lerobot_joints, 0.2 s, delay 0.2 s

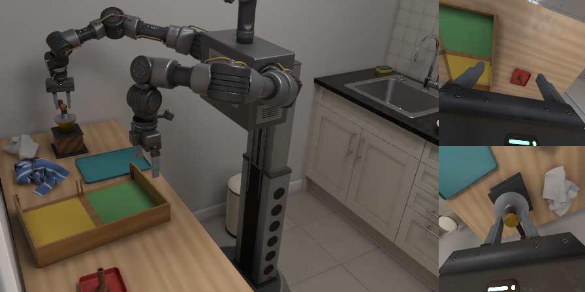R joints 107 41 -137 57 -66 30 -147, 600 -535 216, 0 0 -100, 96 -27 0, 38. L joints 113 29 -105 98 -84 20 157, 539 233 326, 0 0 -100, 0 100 0, 110. Torso joints 886. Base. Camera 957 1265 1010, -48 -73 -49, -85 52 5
{"right_j1.pos": 107.2, "right_j2.pos": 40.8, "right_j3.pos": -136.9, "right_j4.pos": 57.0, "right_j5.pos": -66.0, "right_j6.pos": 29.7, "right_j7.pos": -146.8, "right_grip.pos": 35, "left_j1.pos": 113.5, "left_j2.pos": 29.5, "left_j3.pos": -105.3, "left_j4.pos": 98.0, "left_j5.pos": -83.8, "left_j6.pos": 19.6, "left_j7.pos": 156.9, "left_grip.pos": 100, "t1.pos": 886.1, "forward.pos": 0.0, "left.pos": 0.0, "turn_left.pos": 0.0}

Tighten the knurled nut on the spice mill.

{"right_j1.pos": 107.5, "right_j2.pos": 40.6, "right_j3.pos": -137.8, "right_j4.pos": 57.3, "right_j5.pos": -65.2, "right_j6.pos": 30.2, "right_j7.pos": -150.3, "right_grip.pos": 0, "left_j1.pos": 113.4, "left_j2.pos": 29.4, "left_j3.pos": -105.4, "left_j4.pos": 97.9, "left_j5.pos": -83.8, "left_j6.pos": 19.6, "left_j7.pos": 156.8, "left_grip.pos": 100, "t1.pos": 886.1, "forward.pos": 0.0, "left.pos": 0.0, "turn_left.pos": 0.0}
